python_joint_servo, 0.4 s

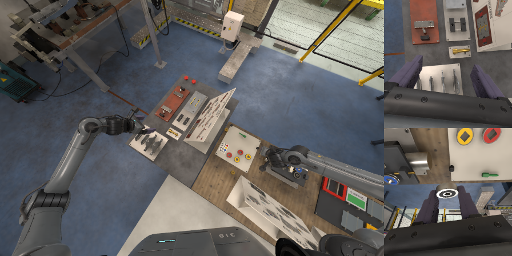R joints 35 79 -83 115 -33 -51 135, 333 -466 153, 32 -32 -89, 52 85 -12, 39. L joints 24 45 -27 99 -66 -25 -127, 524 229 250, 37 -41 -83, -77 -64 -3, 94. Torso joints 682. Camera 216 -4 931, 36 -3 -93, -8 -100 0
right.servo_j([0.605, 1.387, -1.449, 1.999, -0.583, -0.885, 2.350])
right.gripper.move(0.039)
left.servo_j([0.413, 0.781, -0.478, 1.725, -1.147, -0.438, -2.223])
left.gripper.move(0.094)
torso.move(0.682)

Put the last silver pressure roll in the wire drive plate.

right.servo_j([0.486, 1.534, -1.505, 2.013, -0.318, -0.899, 2.466])
right.gripper.move(0.029)
left.servo_j([0.413, 0.781, -0.479, 1.725, -1.147, -0.439, -2.222])
